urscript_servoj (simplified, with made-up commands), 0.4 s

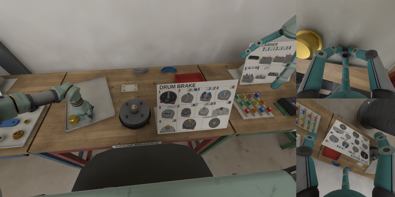R joints -10 122 25 109 -92 110 84, 362 -406 458, 0 0 -100, 0 100 0, 142, tips 0 -82 147, 71 41 147, -71 41 147. L joints 73 47 -105 83 -120 73 -11, 504 334 18, 0 0 -100, 87 -50 0, 19, tips 0 16 146, 15 -9 146, -17 -10 146. Torso joints 494. Base. Head -5 52. Camera 100 -7 682, 61 -5 -79, -9 -100 0
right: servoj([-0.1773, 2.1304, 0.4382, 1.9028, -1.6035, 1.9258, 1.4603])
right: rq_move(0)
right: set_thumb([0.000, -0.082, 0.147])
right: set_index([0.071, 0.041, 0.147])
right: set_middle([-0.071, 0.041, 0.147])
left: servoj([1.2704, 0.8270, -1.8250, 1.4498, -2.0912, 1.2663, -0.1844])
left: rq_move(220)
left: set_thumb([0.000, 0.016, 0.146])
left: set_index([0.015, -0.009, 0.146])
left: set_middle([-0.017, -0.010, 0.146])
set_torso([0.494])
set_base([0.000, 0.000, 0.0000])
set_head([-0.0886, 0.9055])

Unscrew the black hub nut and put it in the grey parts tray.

left: rq_move(198)
left: set_thumb([0.000, 0.025, 0.146])
left: set_index([0.022, -0.013, 0.146])
left: set_middle([-0.024, -0.014, 0.146])
set_base([0.000, 0.000, -0.0002])
